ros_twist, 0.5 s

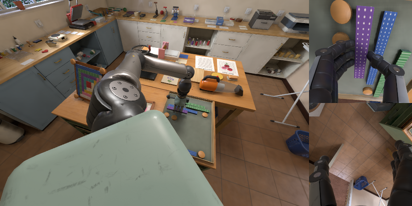R 391 -358 443, 0 0 -100, 0 100 0, 126, tips 0 -75 145, 23 74 147, 0 74 147, -23 74 147. L 447 407 58, -2 -2 -100, 70 72 -3, 21, tips 0 21 145, 23 -18 147, 0 -18 147, -23 -18 147. Base. Head 64 52. Camera 86 68 727, 27 55 -79, 90 -44 0

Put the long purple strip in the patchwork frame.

right_twist: {linear: {x: 0.000, y: 0.000, z: 0.000}, angular: {x: 0.00, y: 0.00, z: 0.00}}
right_gripper: {position: 0.126}
right_thumb: {thumb_x: 0.000, thumb_y: 0.000, thumb_z: 0.000}
right_index: {index_x: 0.000, index_y: 0.000, index_z: 0.000}
right_middle: {middle_x: 0.000, middle_y: 0.000, middle_z: 0.000}
right_ring: {ring_x: 0.000, ring_y: 0.000, ring_z: 0.000}
left_twist: {linear: {x: -0.007, y: 0.004, z: 0.009}, angular: {x: 0.00, y: 0.00, z: 0.00}}
left_gripper: {position: 0.006}
left_thumb: {thumb_x: 0.000, thumb_y: 0.000, thumb_z: 0.000}
left_index: {index_x: 0.000, index_y: 0.000, index_z: 0.000}
left_middle: {middle_x: 0.000, middle_y: 0.002, middle_z: -0.002}
left_ring: {ring_x: 0.000, ring_y: 0.000, ring_z: 0.000}
cmd_vel: {linear: {x: 0.000, y: 0.000}, angular: {z: 0.000}}
head: {pan: 0.00, tilt: 0.00}
